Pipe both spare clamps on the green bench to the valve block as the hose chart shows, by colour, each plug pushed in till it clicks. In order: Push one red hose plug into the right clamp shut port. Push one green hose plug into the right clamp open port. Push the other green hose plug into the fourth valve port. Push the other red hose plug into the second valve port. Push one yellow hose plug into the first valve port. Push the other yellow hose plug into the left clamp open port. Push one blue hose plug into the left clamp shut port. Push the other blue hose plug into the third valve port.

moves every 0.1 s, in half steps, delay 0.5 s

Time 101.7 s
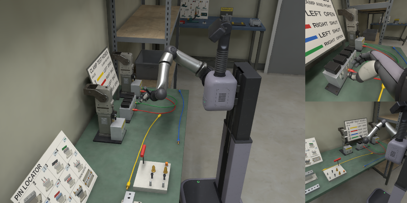C529 R480725658425565513516500599024t512521604i520557605m505558605r492534555e528656686

hold
hold
hold
hold
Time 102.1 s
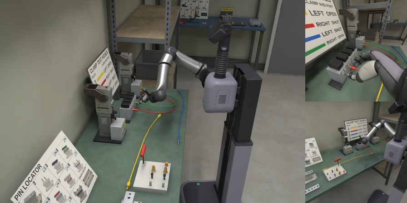C529 R480725658425565512517501599024t512521604i520557605m505558605r492534555e528656686

hold
R518506501499512494500e502494488
R537512506498526488500e502490477
R552518510495544481500e504484461
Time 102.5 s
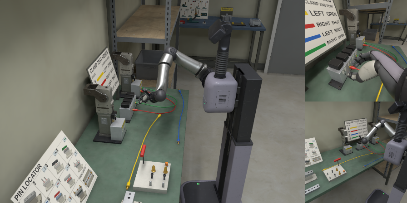C529 R480725658425565512517500599024t512521604i520557605m505558605r492534555e528656686

R559522511492558475500e505484457
R556524509488566474500e502492461
R552524508485570472500
R546522509481572473500e483530509
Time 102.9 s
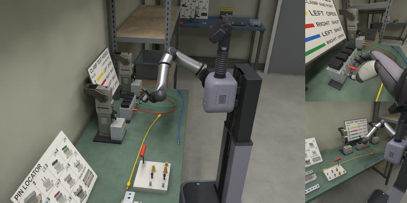C529 R481725658426566514519500598024t512521604i520557605m505558605r492534555e528655684

R540522508479572473500e480540528
R536520508478572475500e482542537
R532520509476572478500
R530520509475572482500
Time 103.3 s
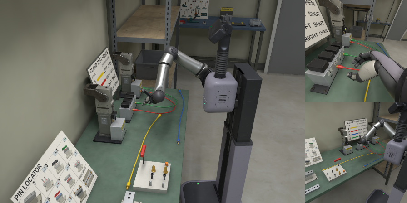C529 R491729660442575531548500588024t512521604i520557605m505558605r492534555e529654678

R528522510471572485500
R526522510469572487500
R526522510468572489500
R524522510468572493500
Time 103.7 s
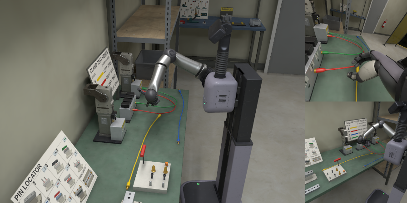C529 R498733662468586540578500563024t512521604i520557605m505558605r492534555e526660683

R524524508469572497500
R524524508467570499500
R524526508468570503500
R522530509468570505500
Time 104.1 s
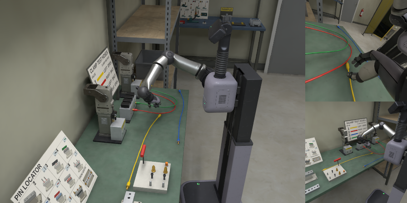C529 R503737664491594534596499528024t512521604i520557605m505558605r492534555e525665692

R521534507471568507500
R517542505477554508500
R515546504483536507500
R510536500490520504500
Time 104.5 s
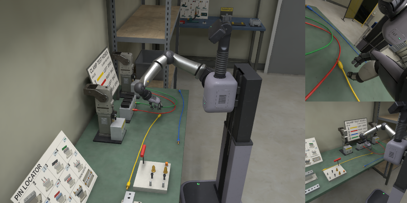C529 R507741665503598518599499489024t512521604i520557605m505558605r492534555e529668705

hold
hold
hold
R502500500
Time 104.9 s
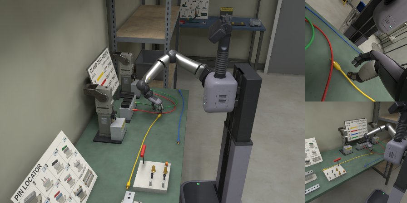C529 R509747666503600502590498456024t512521604i520557605m505558605r492534555e535672717

hold
hold
hold
R500514502500496500500
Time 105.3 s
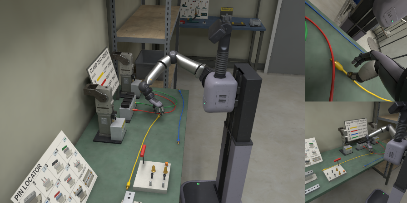C529 R510751666502600499587498451024t512521604i520557605m505558605r492534555e536673719

R499530506500494500500
R500540510500490500500
R502538514
R507530515500494502500
R509520517
R511512518
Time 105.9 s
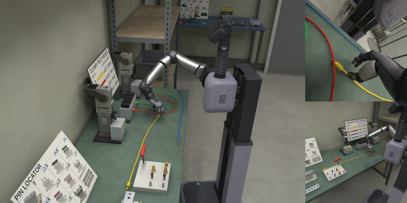C529 R510752666502600499588498452024t512521604i520557605m505558605r492534555e535674718

R511506516500498500500
R508506513
R505506507
hold
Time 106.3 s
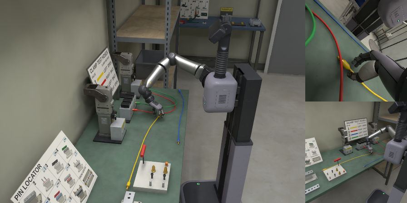C529 R511758668502600499589498455024t512521604i520557605m505558605r492534555e535677718

R502504500
hold
Rt502501500
Rt502501501
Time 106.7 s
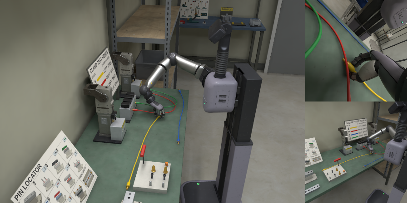C529 R512759671502600499590498456024t512521604i520557605m505558605r492534555e536677720

hold
Rt502503500i499496500m500496500
Rt501505500i499495500m500495500
Rt501506500m500495500
Ri500495500m500495500
Rt501507500i500495500m500495500
Rt501508499i500495500m500495500
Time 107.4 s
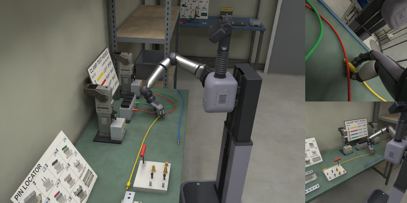C529 R512759671501600499590498456023t512522605i520557605m505557605r492534555e536677720

Rt501509499i500495500m500495500
Rt501504499i500500499m500495500
Rt501509498i500497499m500498499
Rt502517495i499494498m500495497r500500498
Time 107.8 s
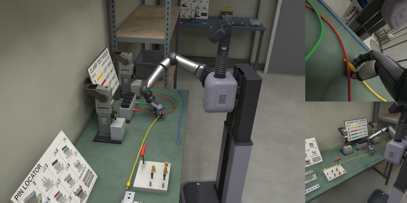C529 R512759671501600499590499456015t512523605i520551605m505551605r492534555e536677720

Rt503525491i498490497m499492495
Rt503526490i498489496m499491495r500500497
Rm499490495
Rr500500498
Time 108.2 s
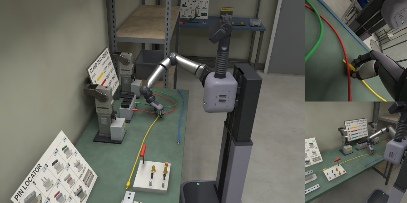C529 R512759671501600499590499456012t512524606i520549605m505547606r492534555e536677720

Rr500500498
Rr500500498
hold
Rt503525491i497489496r500500498
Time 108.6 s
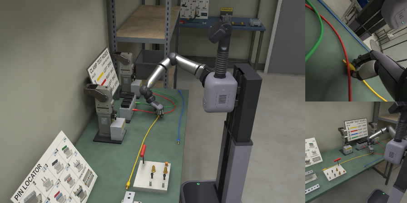C529 R512759671501600499590499456009t512526605i520549606m505547605r492534553e536677720

hold
R501504496
R492500479i498488495r500501498
R483494460
R474484443500490500500
R472472440500480500500
R476468451500468500500t504525490m499489495r500501499
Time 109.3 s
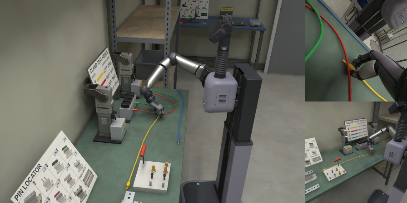C529 R512759671501600499590498456009t511526605i520549606m505547605r492534549e536677720

R482470466500458500500
R489474480500452500500
R490478486500450502500
R492480489500448502500
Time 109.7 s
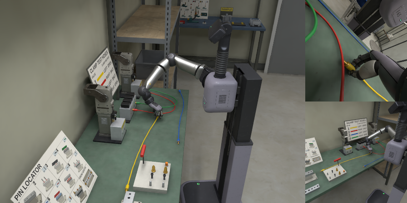C529 R508757665502600499592498460009t511526605i520548605m505547605r492535547e532677714

R492482489502448502500
R492482491502448500500
R493482493502448500500
R493484495500448500500
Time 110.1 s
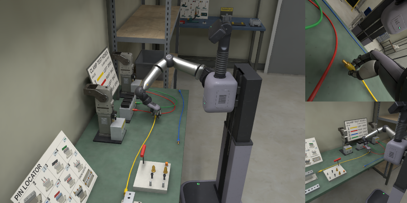C529 R506753661502600499599498483009t511527605i520548606m504547606r492536547e528675707

R493484495500448500500
R493486497500448502500
R493486497500448502500
R493488497500448500500
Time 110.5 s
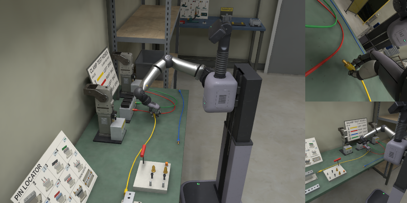C529 R504750659502600500599498515009t511527605i520548606m504547606r492536547e525674701

R494488499500448500500
R492488499500448500500
R492490501500448502500
R490490502500448502500
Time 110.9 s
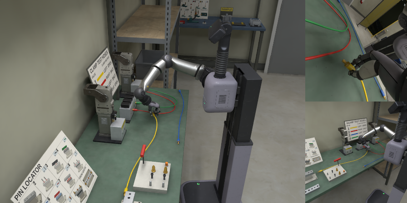C529 R503748659501600500591499542009t511527605i520548606m504547606r492536547e524672697

R490492502500448502500
R488492504500448500500
R488494504500448500500
R489496506500448500500
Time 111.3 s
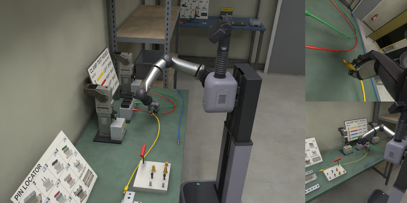C529 R501747659501600500577499563009t511527605i520549606m504547606r492536547e524670694

R487500506500448500500
R485502509500450500500
R483504509500452502500
R483506509500458502500
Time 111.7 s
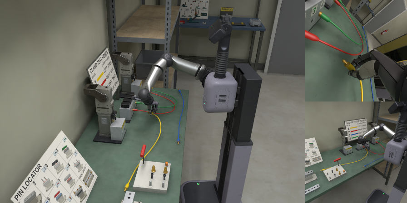C529 R500746660500600500556500583009t511527605i520549606m504547606r492536547e524668693

R485508509500464502500
R489506506
R494504503500488500500
hold
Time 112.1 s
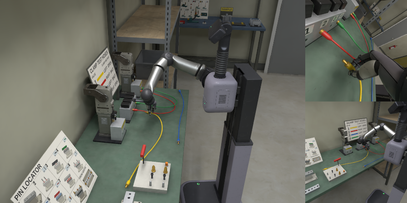C529 R497746661500600500532500595009t511527605i520549606m504547606r492536547e525667693

hold
hold
R484502501500502500500
R464508502500506498500
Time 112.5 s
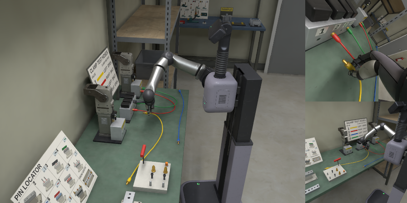C529 R495747663500600500516500599009t511527605i520549606m504547606r492536547e525667694

R442510504500510498500
R430510505500512498500
R430508507
R440504508500506500500
R455502507
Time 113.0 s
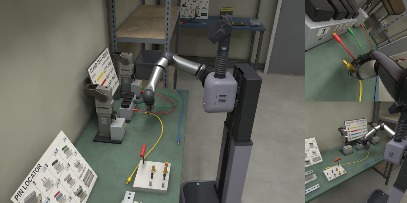C529 R494748663500600500517500599009t511527605i520549606m504547606r492536547e525667693

R466498506
R476498504
R482498501
R486498500
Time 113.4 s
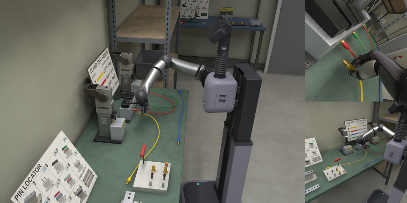C529 R483750664502600499522500598009t511527605i520549606m504547606r492536547e522672689

R488498500
R490498502
R490498500
R492498499
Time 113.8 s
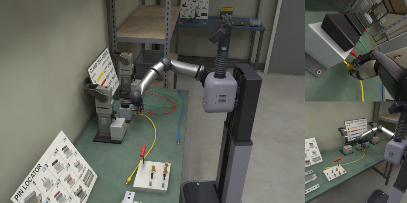C529 R477750665502600499523500597009t511527605i520549606m504547606r492536547e521674687

R490498500
hold
hold
hold
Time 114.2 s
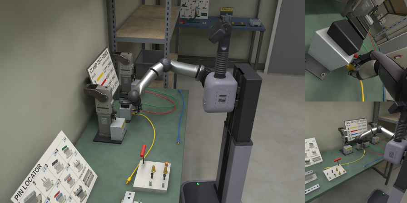C529 R475750665501600499523500597009t511527605i520549606m504547606r492536547e521675686

hold
R493498497500496500500t506534483i496483493m500484491r500500501
R491496495500494500500t507540477i496480490m500481488
R489496496500492502500i497479490
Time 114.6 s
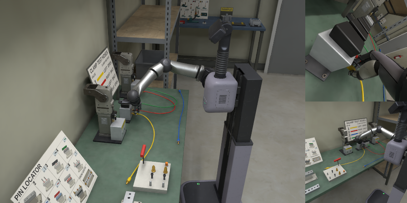C529 R474750665502600499523500597009t511527605i520549606m504548606r492536547e521675685

R489498496500492502500t508540477r500501500
hold
hold
hold
R493498497500498500500
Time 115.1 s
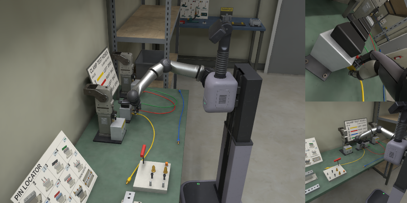C529 R474750665502600499521500598008t511528605i517549606m505548606r492536547e521675685

hold
hold
hold
hold
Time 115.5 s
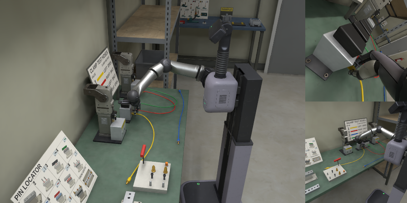C529 R473750665502600500519500598008t511528605i519549606m505548606r492537547e521675685

hold
R489498496
R485498496
R481498495
R479496495
R475496494
R471498495
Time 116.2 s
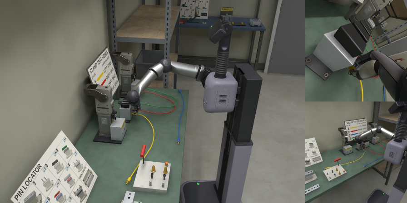C529 R473750665502600500518500598008t511528605i519549606m505548606r492537547e521675685

R468498493
R472498492
R474496492500498502500t508539477i497476489m499479487
hold
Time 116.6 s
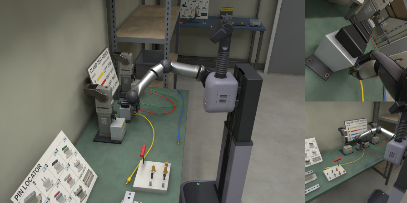C529 R473750665503600500519500598008t511528605i519550606m504548606r492537547e521676683

hold
hold
hold
R489498498
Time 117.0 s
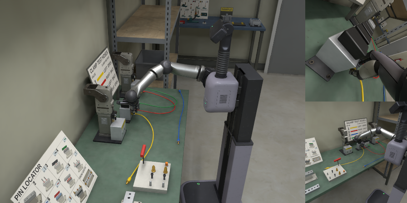C529 R471750665503600500519499598008t510530604i519551606m504550606r492537547e520677682

R500498502499498506500
R509498505
R511498504
R511498502
hold
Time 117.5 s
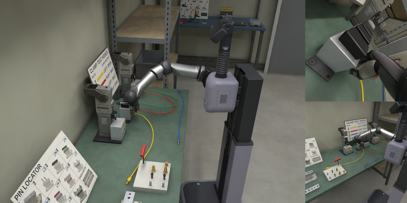C529 R471750665504600500519499598008t510530604i518552607m505550606r492537547e520678681

hold
hold
hold
Rt505536480i497478490m498481489r500499500
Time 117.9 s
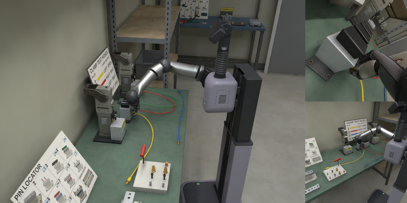C529 R472750665501600500518500598008t512529605i519551606m506549606r492537547e521675685

Rt503520491i499489495m499491494r500498503
Rt501500499i500502499m499503499r500497506
Rt500493500i501507499m500508499r500499505
Rt500493500i500507499m500509500r500499505
Rt499493499i500506499m500507500r500500504
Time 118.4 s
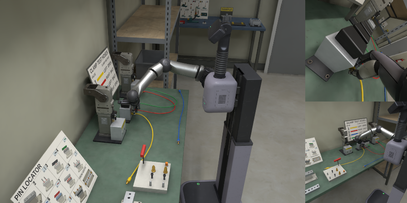C529 R472750665501600500518500598008t512529605i519550606m506549606r492537547e521675685

Rt500496500i500502500m500502500
Rt500499500
R504490497
R506474497t500502500i500499500
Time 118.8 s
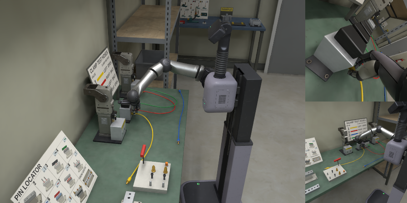C529 R473750665501600500518500598019t513524605i520555605m505555605r492534553e521675685

R512452498501500508500t500501500
R522434496504500522500
R530428495507500539500
R535434492509498555500
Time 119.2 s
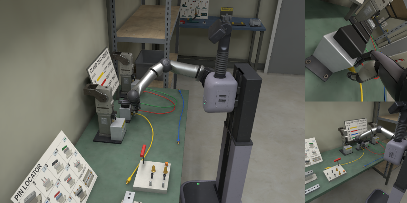C529 R473749665501600500518500598024t512521604i520558605m505557605r492534556e521674685

R537444492513498567500e533438527
R537452492512498573500
R533456492512498575500
R531456493512498575500
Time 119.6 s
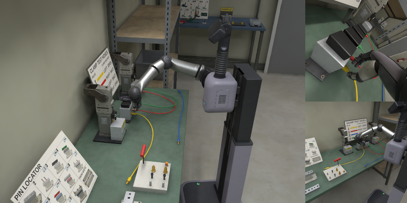C529 R475741665492600502518500598023t513521604i520557605m505557605r492534556e524667689

R525458494511498569500
R519460495510500559500
R513468496507500543500
R508478497505500528500
